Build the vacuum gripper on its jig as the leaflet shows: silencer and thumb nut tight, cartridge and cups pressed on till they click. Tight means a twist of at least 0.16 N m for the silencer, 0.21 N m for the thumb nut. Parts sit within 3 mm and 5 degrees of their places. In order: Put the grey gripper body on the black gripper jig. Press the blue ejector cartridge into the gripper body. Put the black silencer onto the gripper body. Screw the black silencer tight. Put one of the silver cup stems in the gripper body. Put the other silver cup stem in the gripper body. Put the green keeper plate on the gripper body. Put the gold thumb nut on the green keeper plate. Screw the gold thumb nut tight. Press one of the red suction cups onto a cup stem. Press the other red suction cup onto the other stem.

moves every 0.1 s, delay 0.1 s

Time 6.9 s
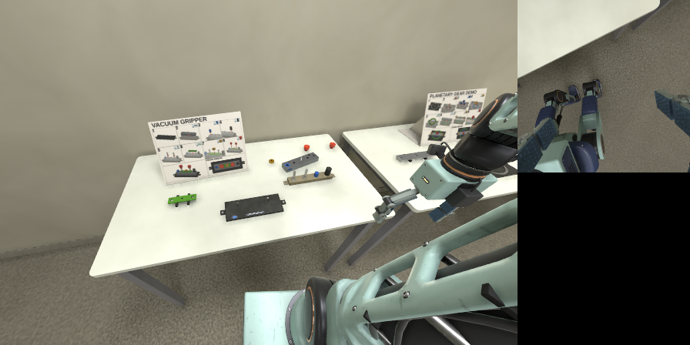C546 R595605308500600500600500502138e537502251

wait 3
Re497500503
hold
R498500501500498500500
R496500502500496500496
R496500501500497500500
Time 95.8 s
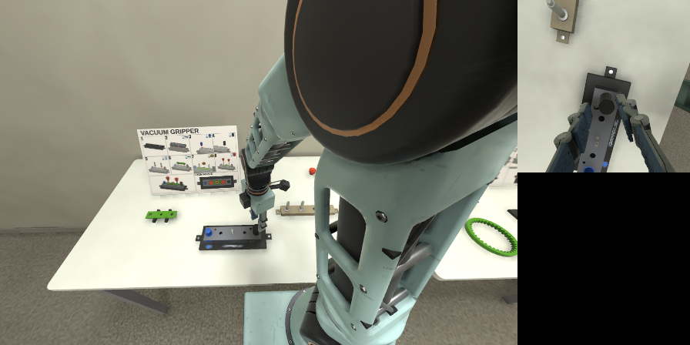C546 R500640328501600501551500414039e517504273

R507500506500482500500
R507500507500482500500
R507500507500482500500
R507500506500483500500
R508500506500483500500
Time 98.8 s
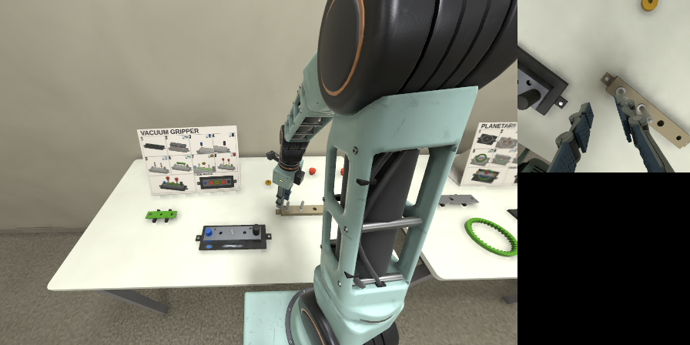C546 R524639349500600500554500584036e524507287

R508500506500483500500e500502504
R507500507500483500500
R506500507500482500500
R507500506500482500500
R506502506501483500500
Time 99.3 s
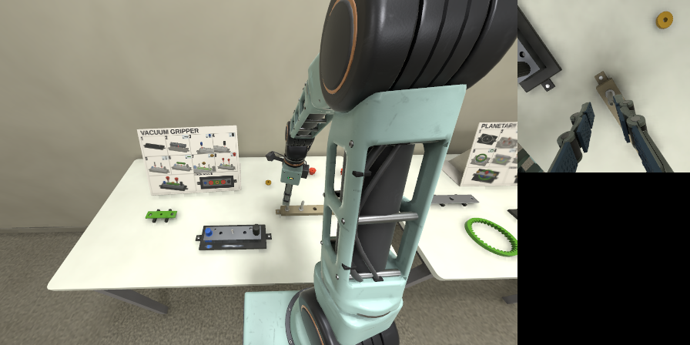C546 R528639352500600500527500596033e525508289

R505506505501485500500
R503511503500488499500
R502513501500491499500
R501512500500494500500
R500507500
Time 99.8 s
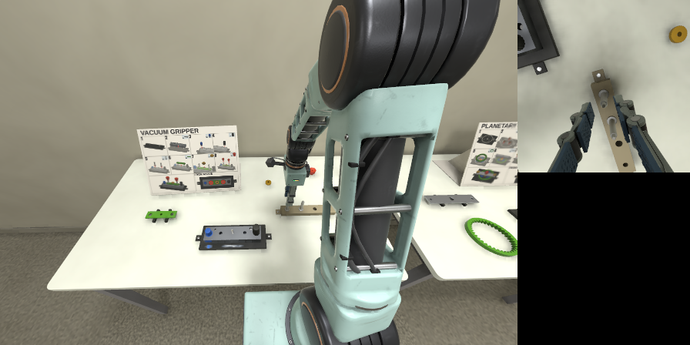C546 R530644354500600500499500600033e526510294

R500502500500499500500
hold
R500500500
hold
R500502500
R500504500500500500497
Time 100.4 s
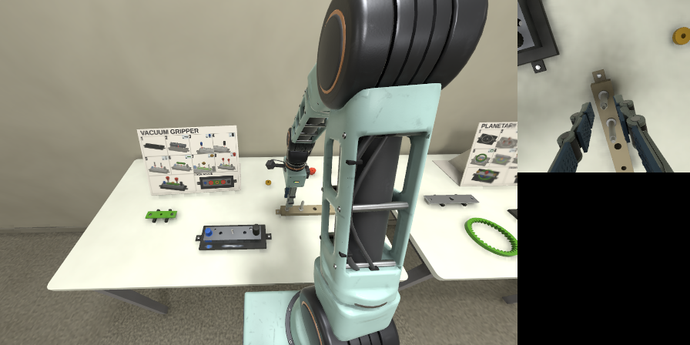C546 R530645354500600500498500600033e526510295

R500507500500500500497
R500509500500500500496
R500511500
R501511500501501501500
R501511500
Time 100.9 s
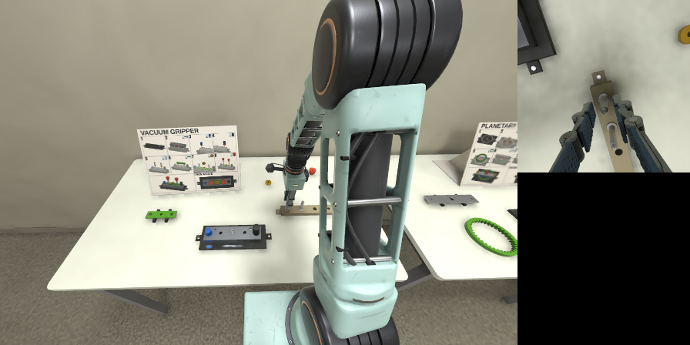C546 R530650354500600500498500600029e526512298

R501510500
R500507500
R500505499500500500497
hold
hold
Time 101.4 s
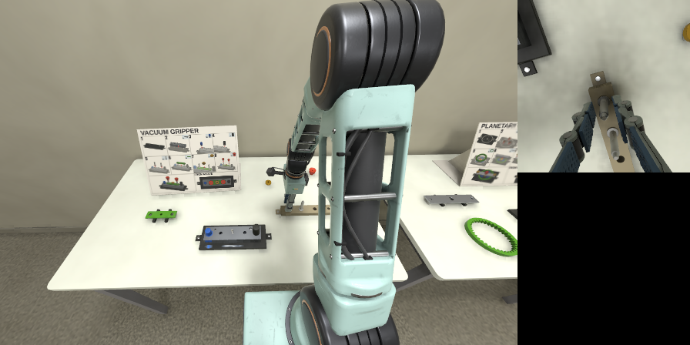C546 R530654354499600501499499600026e526514301

hold
hold
hold
R500500500500500500474
hold
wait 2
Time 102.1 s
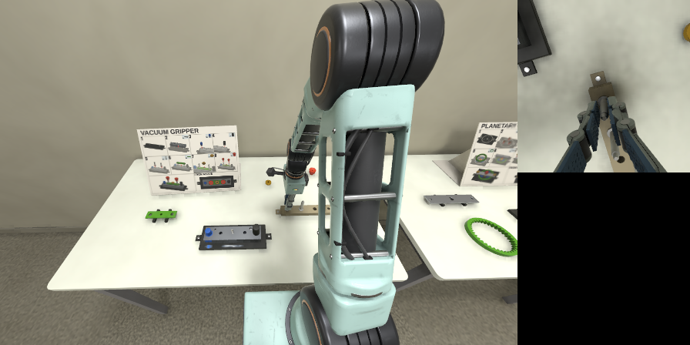C546 R530654354499600501499499600012e526514301

hold
hold
hold
hold
R500494500
R500487500
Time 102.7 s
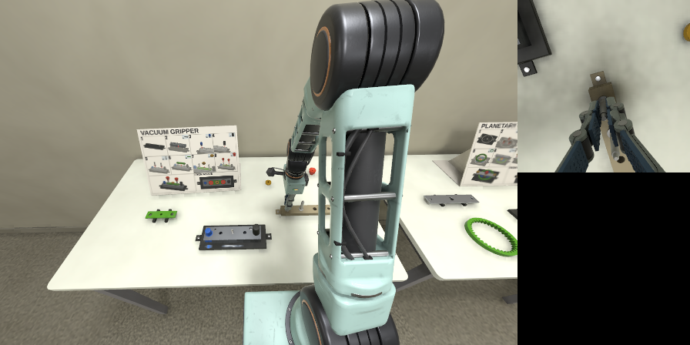C546 R530654354499600500499500600010e526514301

R500479500
R499473500499500500500
R493469497
R485469493
R474480488
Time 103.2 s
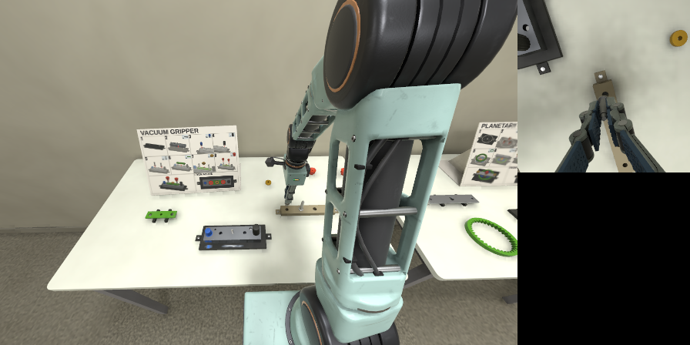C546 R528640353500600500499500600010e527509292

R465492485
R461499484
R462499483
R463498483
R461498482
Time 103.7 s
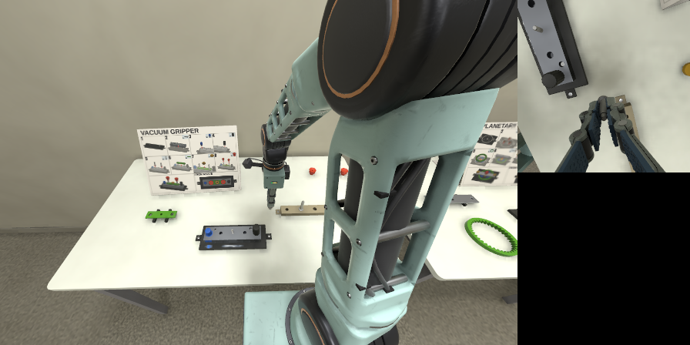C546 R509636345500600500498500600010e524506283

R460499482
R460500482
R462500483
R462500484
R462499484
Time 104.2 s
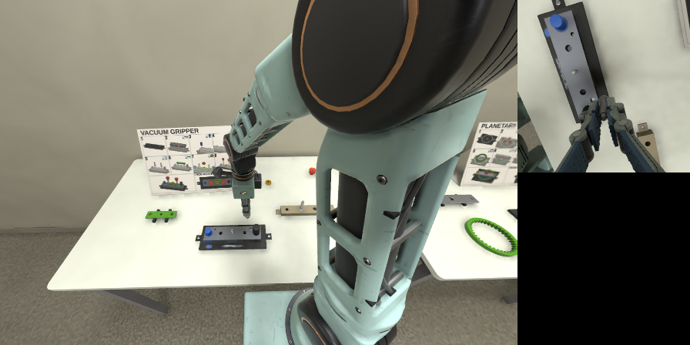C546 R488636336500600500498500600010e519506280

R463499483e487501496
R462499482
R463500484
R474509490
R485518494
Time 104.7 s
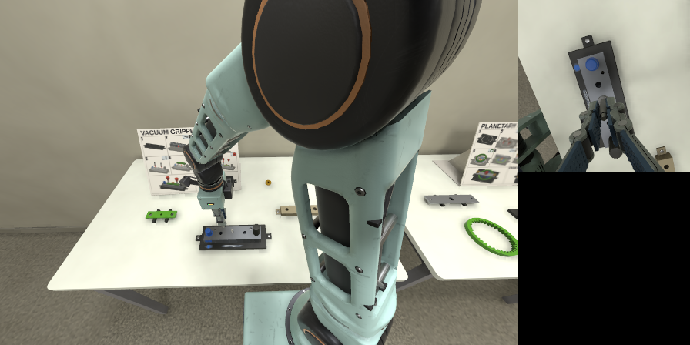C546 R469636328500600500498500600010e512507279

R494519498
R499515499
R501507500
R501502500
hold
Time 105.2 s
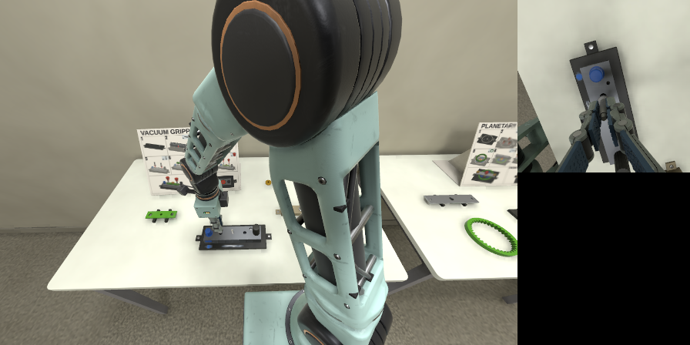C546 R465644326499600500498500600010e507509283

hold
R500501500
R499502500
R499503500
R499504500
hold
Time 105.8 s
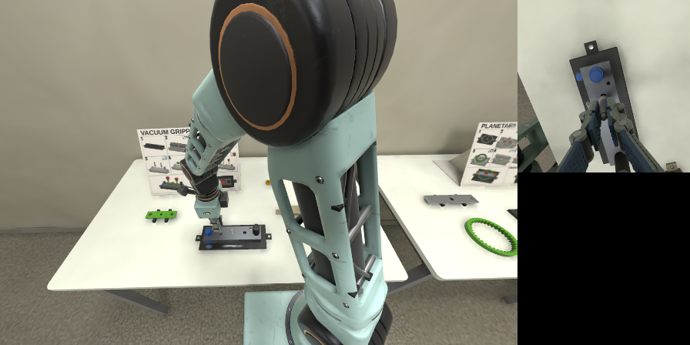C546 R465644326500600500498500600010e506510283

hold
hold
hold
R500501500
R500502501
R500503501
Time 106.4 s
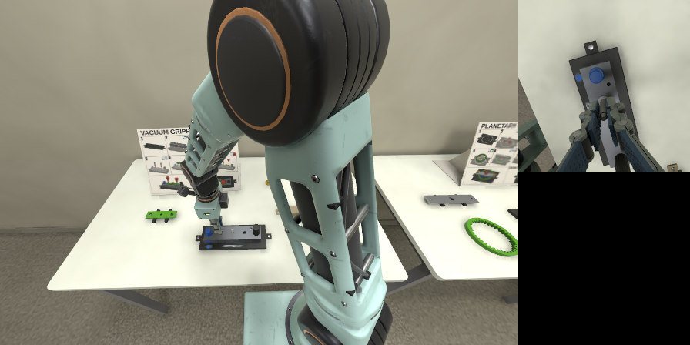C546 R465646326500600500498500600010e506510284

R500502500
R500503500
R500503500
R500503500
R500503500
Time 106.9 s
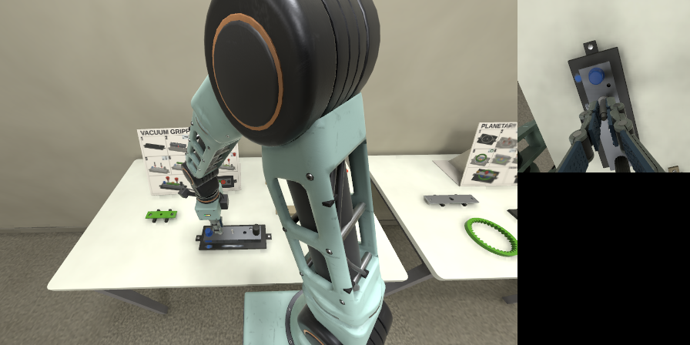C546 R465647326499600500498500600010e505511285

R500503500
R500503500
R500503500
R500502500
R500502500
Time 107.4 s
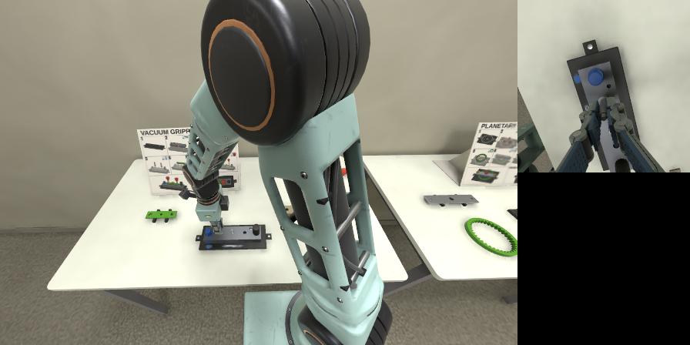C546 R465649326500600500498500600010e504511286

hold
R501501500
hold
hold
R500501500500500499519
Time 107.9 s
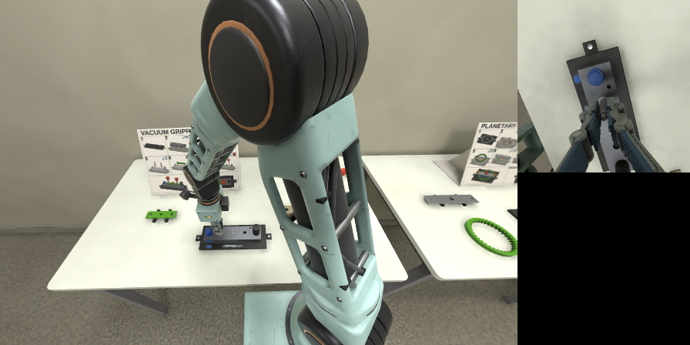C546 R465649326499600500498500600010e504511286

hold
R500501500
hold
hold
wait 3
R500494500
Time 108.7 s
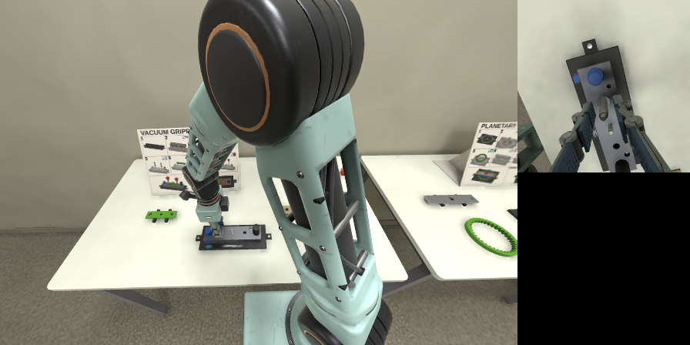C546 R465649326500600500498500600030e504512286

R500488500
R500481500
R502476501500499500503
R509473504
R518474507
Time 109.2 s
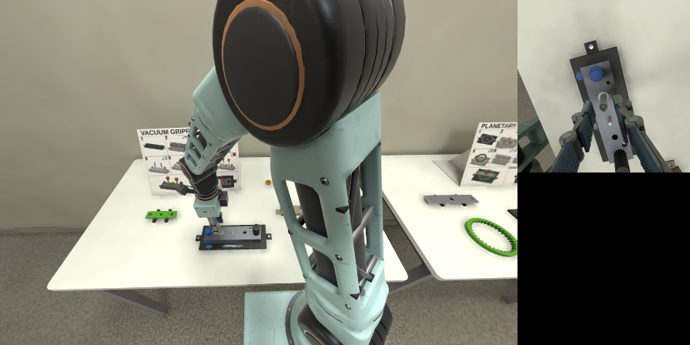C546 R465643326500600500498500600030e508509282

R527484511
R534496514
R537502515
R536502514
R537502513
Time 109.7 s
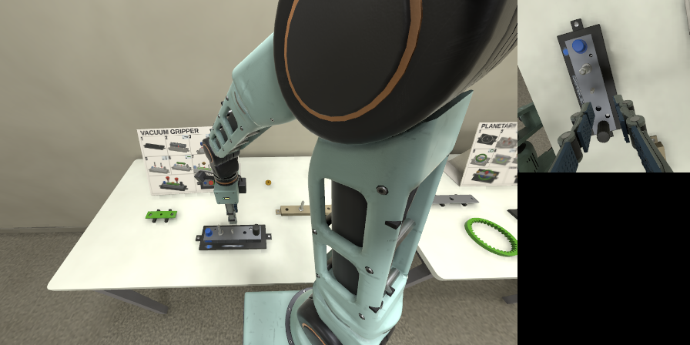C546 R480635332500600500498500600033e517506278

R539502513
R537501513
R537500513
R537500513
R537501514
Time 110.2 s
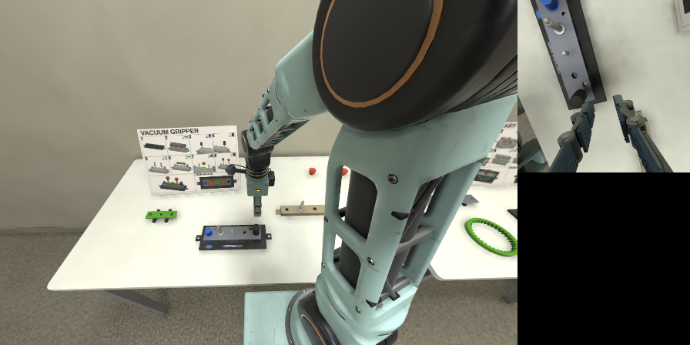C546 R501635339499600500497500600033e523505279

R536501515
R537500515
R538501514
R538501514
R538501514
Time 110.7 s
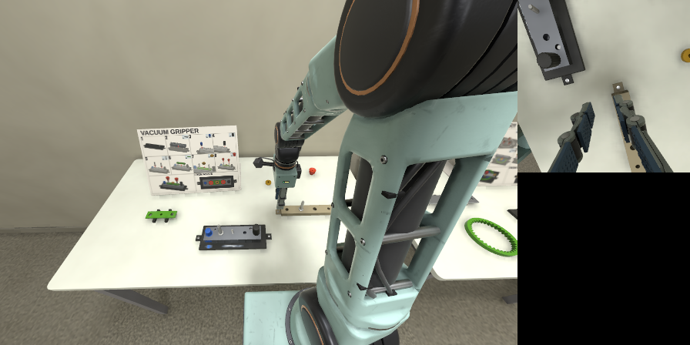C546 R522636347499600500497500600033e527506283

R537502513e504503512
R538503514e504505514
R536505514e506506516
R525513509
R512520504
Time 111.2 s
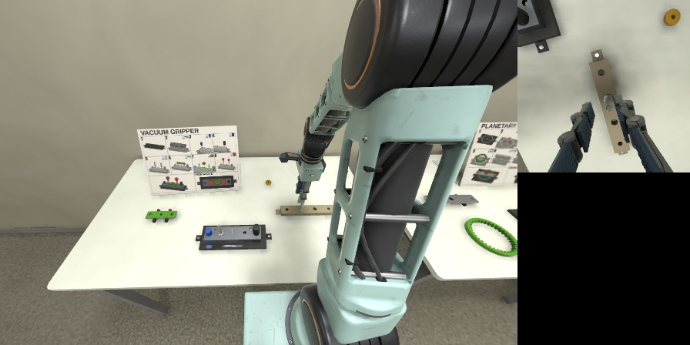C546 R542637354499600500497500600033e530508290

R503520502
R501516501
hold
R500502499
hold
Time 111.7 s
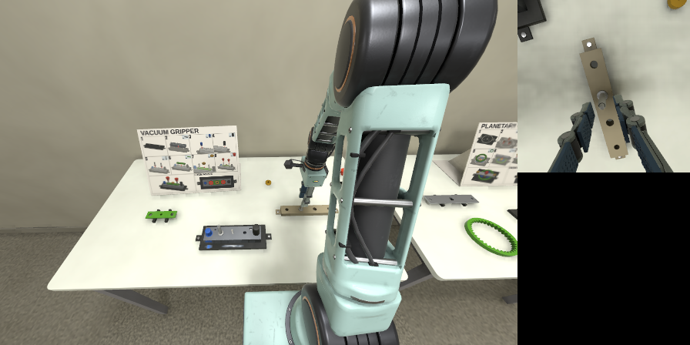C546 R546646355500600500498500600033e531511297

hold
R500501501
R500503501500500500497
R500506500
R499508499500500500497
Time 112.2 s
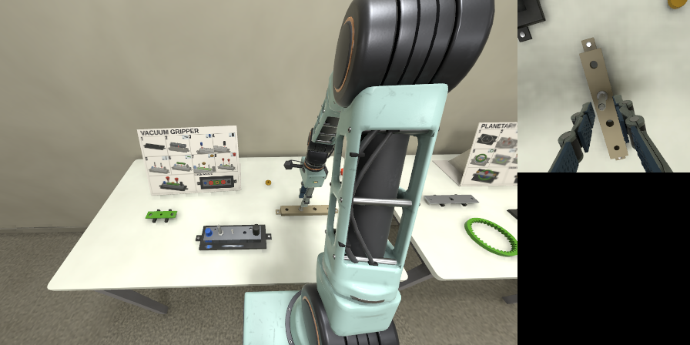C546 R545647355500600500497500600030e531512298

R499511499
R500512499
R500511499
R500509499
R500507499
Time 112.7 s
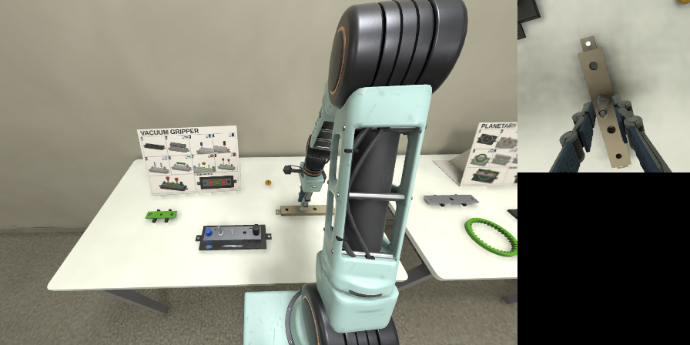C546 R545653355500600500498500600029e531514302

R500505500
hold
hold
hold
R500500500500501500471
hold
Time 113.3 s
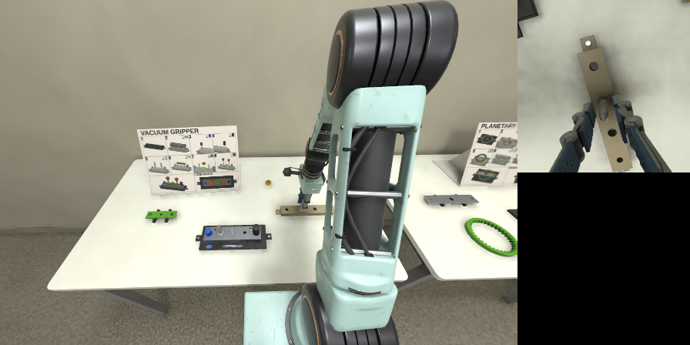C546 R545654355500600500498500600028e531515303

hold
hold
hold
hold
hold
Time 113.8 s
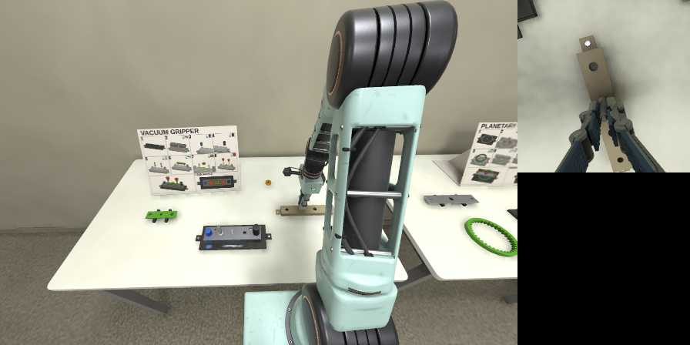C546 R545654355500600500498500600010e531515303

hold
R501494500
R501488500
R501481500
R500476500
R496468498500499500500
